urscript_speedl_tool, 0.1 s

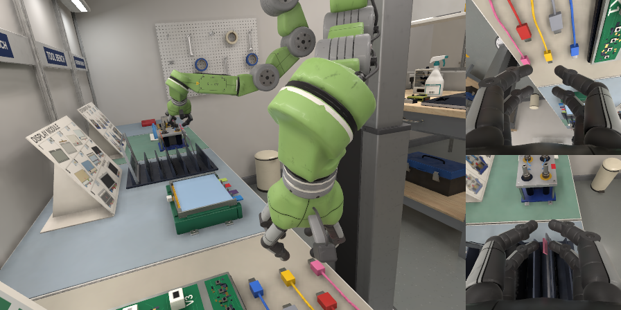R -254 200 1179, -24 66 71, 95 2 31, 14, tips 18 -15 146, 18 15 147, -18 16 146, -18 -16 147. L 75 272 372, -1 90 44, -100 0 -1, 31, tips 18 23 146, 18 -23 146, -18 -23 146, -18 22 146. Base. Camera 371, -3 30 95, 99 10 0

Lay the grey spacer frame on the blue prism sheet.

speedl(in_tool([-0.006, 0.005, 0.001, 0.02, 0.02, -0.02]), a=5) # right
rq_move(225) # right
set_thumb([0.000, 0.000, 0.000]) # right
set_index([0.000, 0.000, 0.000]) # right
set_middle([0.000, 0.000, 0.000]) # right
set_ring([0.000, 0.000, 0.000]) # right
speedl(in_tool([0.000, 0.000, 0.000, 0.00, 0.00, 0.00]), a=5) # left
rq_move(193) # left
set_thumb([0.000, 0.000, 0.000]) # left
set_index([0.000, 0.000, 0.000]) # left
set_middle([0.000, 0.000, 0.000]) # left
set_ring([0.000, 0.000, 0.000]) # left
set_base([0.000, 0.000, 0.00])
